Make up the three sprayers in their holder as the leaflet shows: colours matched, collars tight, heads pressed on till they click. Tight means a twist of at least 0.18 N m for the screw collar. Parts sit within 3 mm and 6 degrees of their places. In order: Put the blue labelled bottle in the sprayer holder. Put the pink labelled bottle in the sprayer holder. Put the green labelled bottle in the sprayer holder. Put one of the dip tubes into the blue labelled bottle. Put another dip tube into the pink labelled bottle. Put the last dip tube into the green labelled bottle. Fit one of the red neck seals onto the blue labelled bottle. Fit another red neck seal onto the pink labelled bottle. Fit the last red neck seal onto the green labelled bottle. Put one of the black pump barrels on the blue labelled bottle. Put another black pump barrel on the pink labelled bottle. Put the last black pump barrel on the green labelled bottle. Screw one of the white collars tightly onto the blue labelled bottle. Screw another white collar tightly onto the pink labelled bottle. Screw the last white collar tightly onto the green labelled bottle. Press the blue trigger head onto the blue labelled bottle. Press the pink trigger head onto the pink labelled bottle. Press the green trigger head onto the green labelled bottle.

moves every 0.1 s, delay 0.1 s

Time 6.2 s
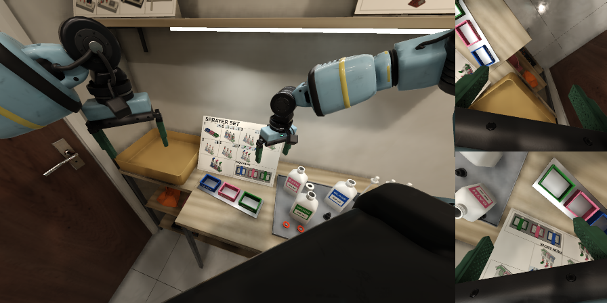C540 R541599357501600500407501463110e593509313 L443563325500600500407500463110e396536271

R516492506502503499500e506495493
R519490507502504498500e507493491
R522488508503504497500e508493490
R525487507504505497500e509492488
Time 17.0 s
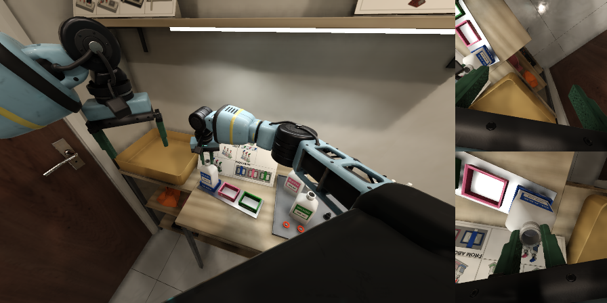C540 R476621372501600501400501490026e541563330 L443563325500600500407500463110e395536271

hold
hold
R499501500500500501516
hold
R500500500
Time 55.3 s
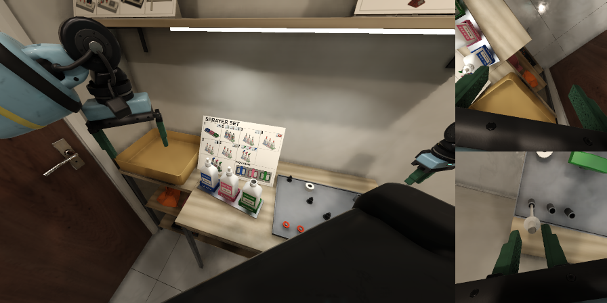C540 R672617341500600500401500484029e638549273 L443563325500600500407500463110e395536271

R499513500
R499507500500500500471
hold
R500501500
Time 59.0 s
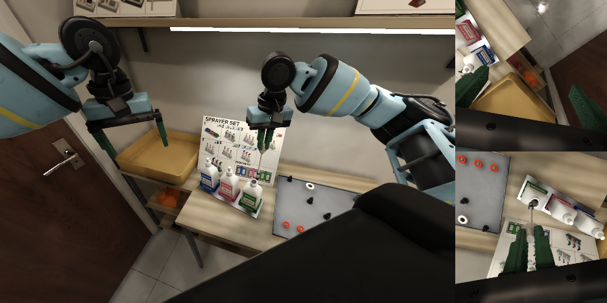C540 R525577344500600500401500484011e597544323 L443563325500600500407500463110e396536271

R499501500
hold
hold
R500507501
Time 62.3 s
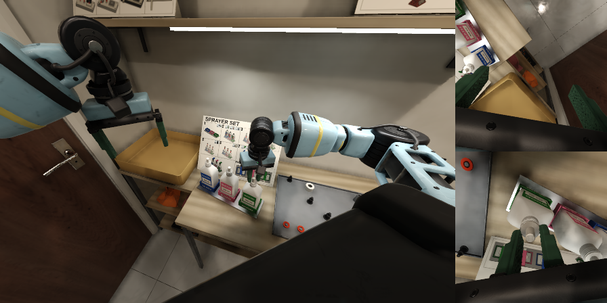C540 R523617345500600500401500484024e597560323 L443563325500600500407500463110e395536271

R501486499500500500517
R507482494
R516483487
R527496480
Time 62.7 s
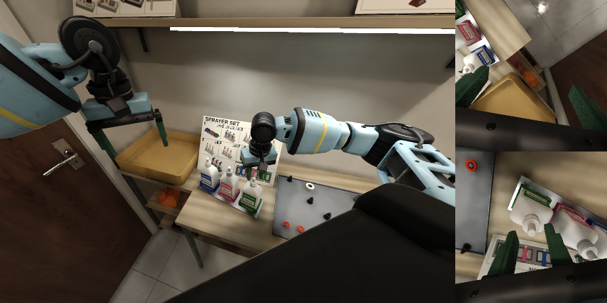C540 R524612344500600500401500484041e599558322 L443563325500600500407500463110e396536271

R536515476
R538532476
R533543480
R529548482
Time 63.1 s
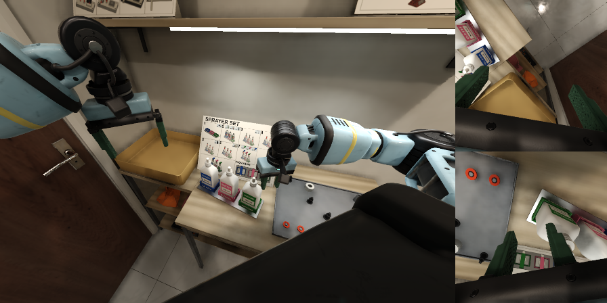C540 R540620333500600500401500484041e615560310 L443563325500600500407500463110e395536271

R526548483
R525547482
R525545480
R522537482
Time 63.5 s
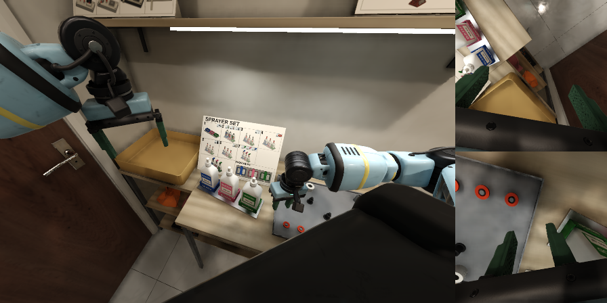C540 R550639326500600499401500484041e621562303 L443563325500600500407500463110e396536271

R516524488
R509514494
R503505498
hold
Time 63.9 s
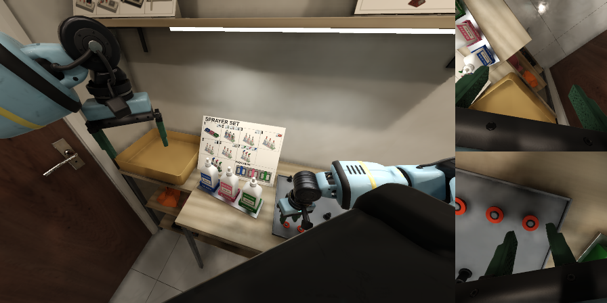C540 R557651321500600500401500484041e624564299 L443563325500600500407500463110e395536271

hold
R500501500
R500509498
R501516497e497503504
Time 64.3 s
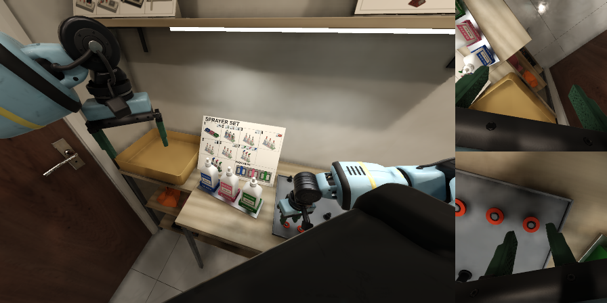C540 R558652320500600500401500484041e624564299 L443563325500600500407500463110e395536271

R501516498
R500511500
R500506500
R501502499500500500479
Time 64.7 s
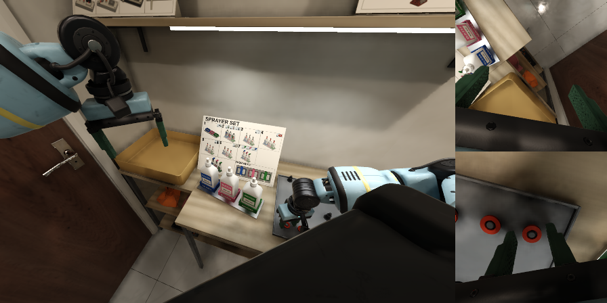C540 R558657320500600500401500484041e623565300 L444563325500600500407500463110e396536271

hold
R500500500
hold
R500499500
R500490500500500500493
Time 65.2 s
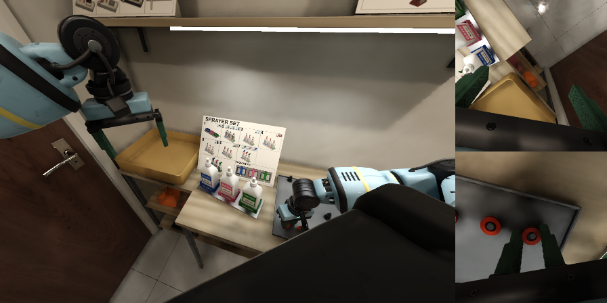C540 R558657319500600500401500484025e623565300 L444563325500600500407500463110e396536271

R497479500500500500504
R484468502
R468463505
R453465509500500500500
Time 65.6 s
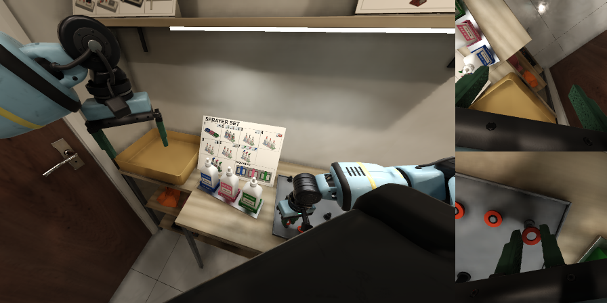C540 R553647320500600500401500484025e621563302 L443563325500600500407500463110e395536271

R445471512e462507537
R443474513e455505538
R444475514
R445475517
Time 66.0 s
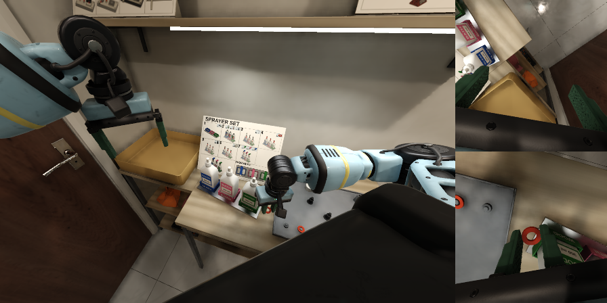C540 R530634325500600500401500484025e603566318 L443563325500600500407500463110e396536271

R446477520
R449478526
R452478532
R457478537e455489515
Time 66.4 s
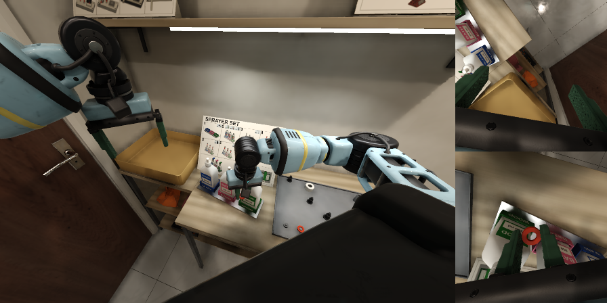C540 R509625334500600500401500484025e586566327 L443563325500600500407500463110e396536271

R460479540e456486512
R463479543
R465479545
R467480543
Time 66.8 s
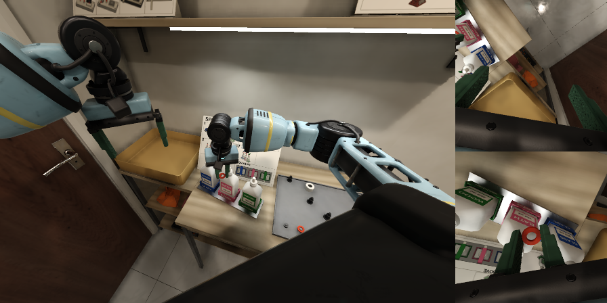C540 R491615351500600499401500484025e566561332 L443563325500600500407500463110e396536271

R469483539
R477487532
R487491523
R496495512
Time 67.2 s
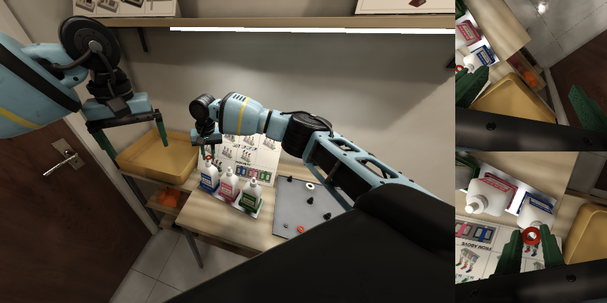C540 R477607369500600499401500484025e544556332 L443563325500600500407500463110e396536271

R500499504
hold
hold
R501509502
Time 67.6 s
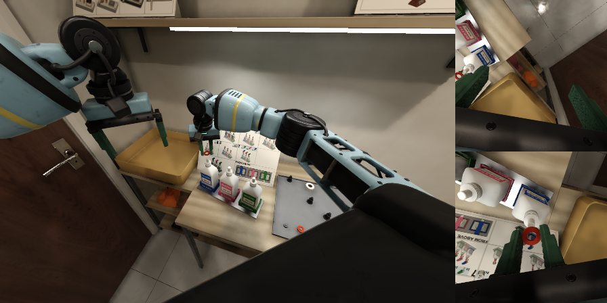C540 R477606371500600500401500484025e543555332 L443563325500600500407500463110e395536271

R502517503
R501521502
R500520501
R499518501e498505499
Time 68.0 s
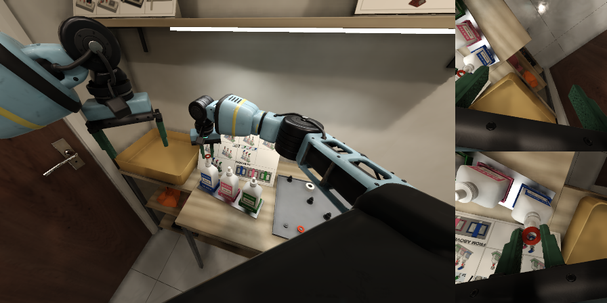C540 R477612371500600500401500484025e543558331 L443563325500600500407500463110e395536271

R500517501
R500513501
hold
hold
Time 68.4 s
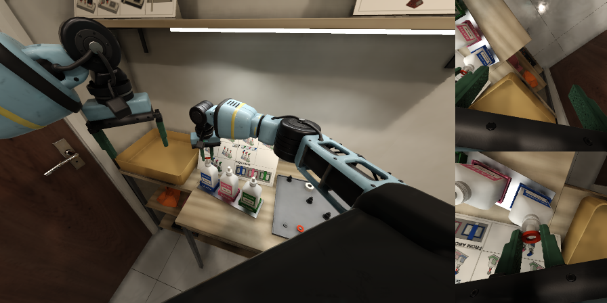C540 R476616373499600500401499484025e542559332 L443563325500600500407500463110e395537272

hold
R501500500
R501493500
R500488500
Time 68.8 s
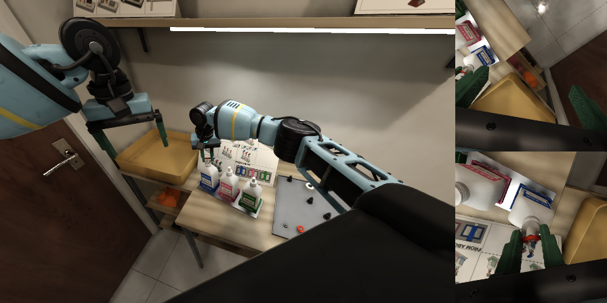C540 R477616372500600500401500484024e542559331 L443563325500600500407500463110e395536271

R500486498
R501493492
R502498489
R502500493
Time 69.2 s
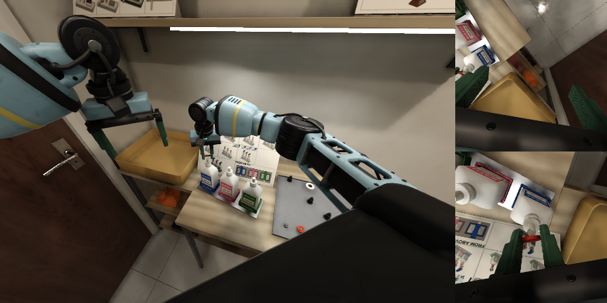C540 R477612370500600500401500484024e544558332 L443563325500600500407500463110e396536271

R500500498
hold
hold
R500502500
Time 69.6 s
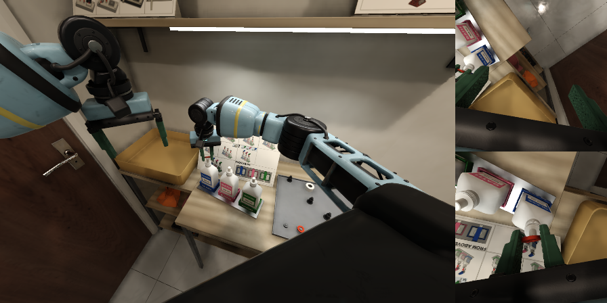C540 R477612368500600500401500484024e545558332 L443563325500600500407500463110e395536271

R500504501
R500504500
R501503498
R501504497
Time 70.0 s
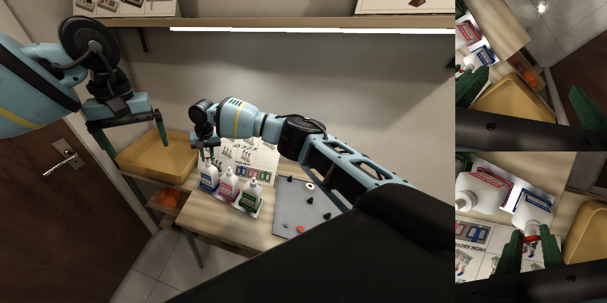C540 R477613368500600500401500484024e545559332 L443563325500600500407500463110e395536271

R500505498
R500507499
R501509500
hold
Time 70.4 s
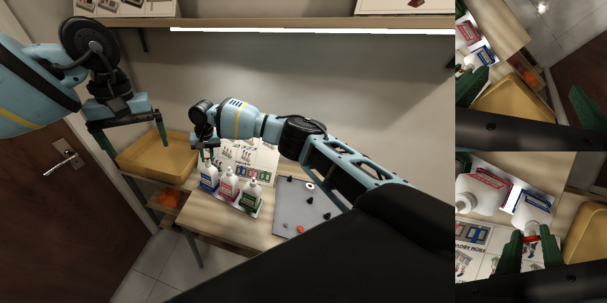C540 R477613368499600501401500484024e545559332 L443563325500600500407500463110e395536272

hold
R500503501
R500501502
R499500505
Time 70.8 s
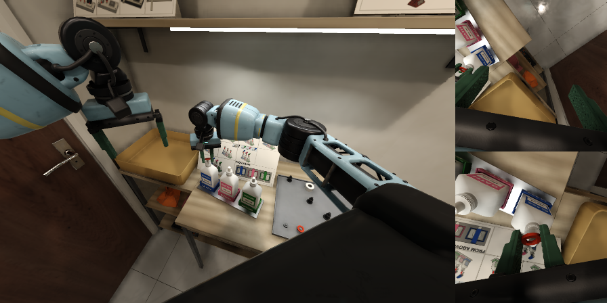C540 R477614368500600500401500484024e545560332 L443563325500600500407500463110e395536272

R499500507
R498501506
R499502505
hold
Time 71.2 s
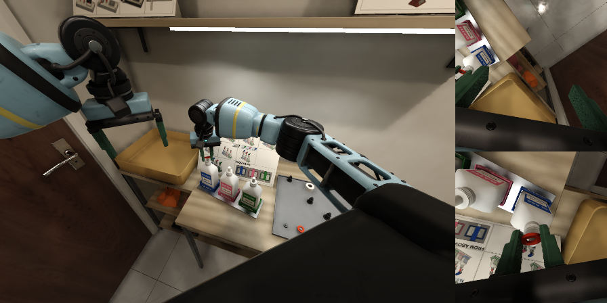C540 R477614370500600500401500484024e543559331 L443563325500600500407500463110e395536271

hold
hold
R500502498
R501501496
R502500495
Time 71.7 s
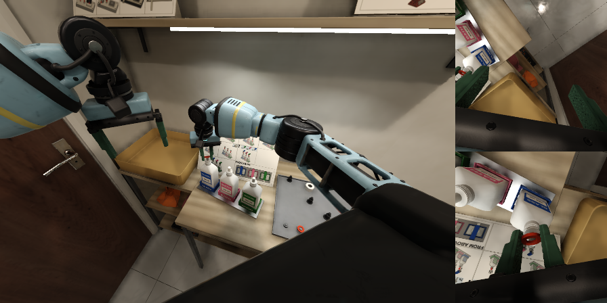C540 R477614370500600500401500484024e543559331 L443563325500600500407500463110e395536271

R502499494
R501496496
R500495499
R499497502505500501500
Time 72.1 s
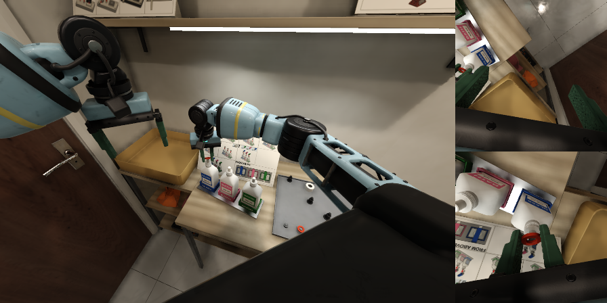C540 R477613368500600500401500484024e545559332 L443563325500600500407500463110e395536271

R499500503511500502500e513496502
R500501504515500503500
R499501505517500503500
R499502506518500503500
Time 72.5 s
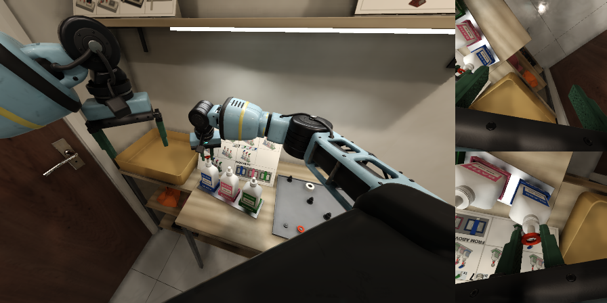C540 R477612370497599514401500484024e550558332 L443563325500600500407500463110e396536271

R499502506518500503500
R499502505516500503500
R499502503513500503500
R499502502508500502500
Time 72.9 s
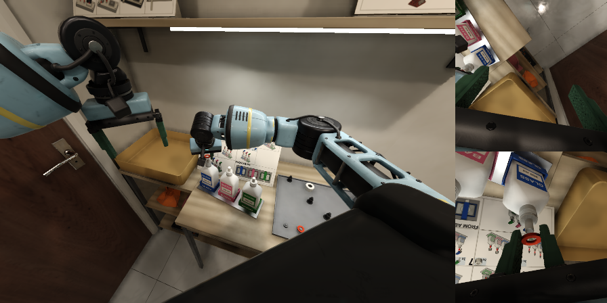C540 R476613372493592540401500484024e555559333 L443563325500600500407500463110e395536271

R500502502504500500500
R500501501502500500500
hold
hold
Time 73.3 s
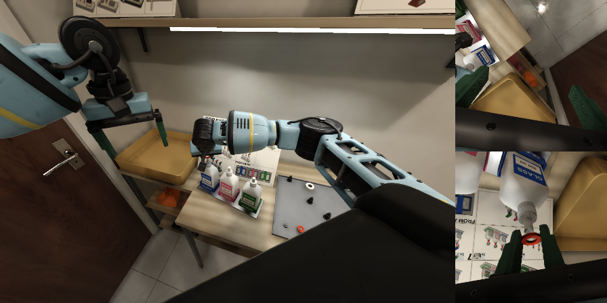C540 R476613373492588547401499484024e557560333 L443563325500600500407500463110e396536271

hold
R501501500
R502502500
R502504499
R501504500
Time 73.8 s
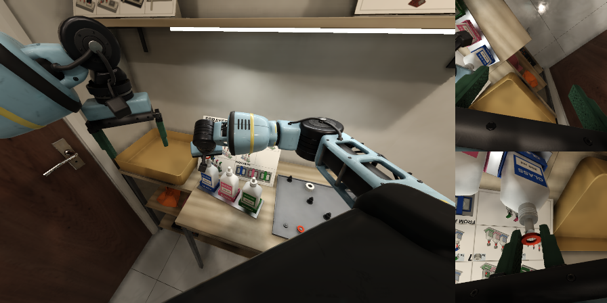C540 R477614372491588547401499484024e557560333 L443563325500600500407500463110e396536271

R500504500
R500503500
R500503500
R500503500
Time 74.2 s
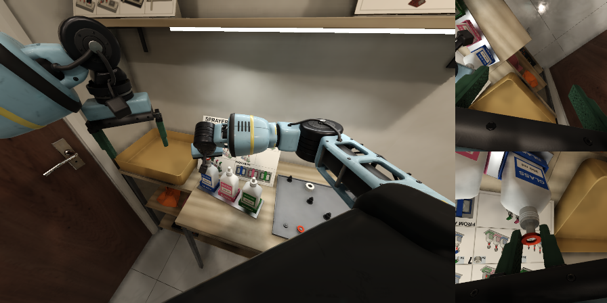C540 R477616372491588547401499484024e557561332 L443563325500600500407500463110e396536271

R500503500
R500503500
R500504500
hold
R500500500
hold
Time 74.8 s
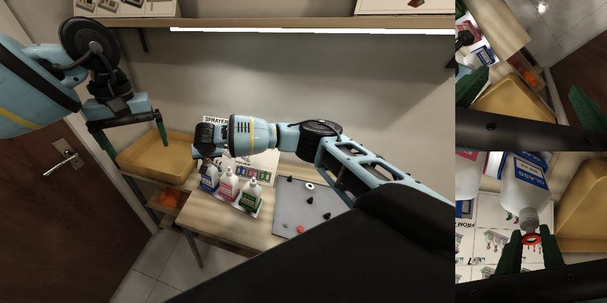C540 R477616372491588547401499484024e557561333 L443563325500600500407500463110e395536272

hold
hold
hold
hold
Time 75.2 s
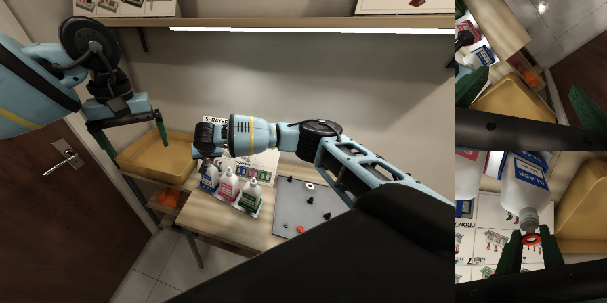C540 R477616372491588547401499484024e557561332 L443563325500600500407500463110e395536271

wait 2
R501502500
R501503500
R501504500
R500505500
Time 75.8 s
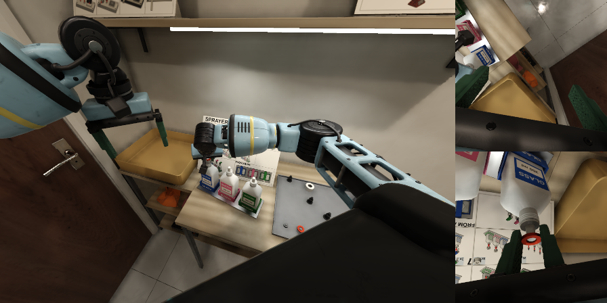C540 R477617373491588547401499484024e557562332 L443563325500600500407500463110e395536271

hold
hold
hold
R500501501500500500515
R500501501500500500512
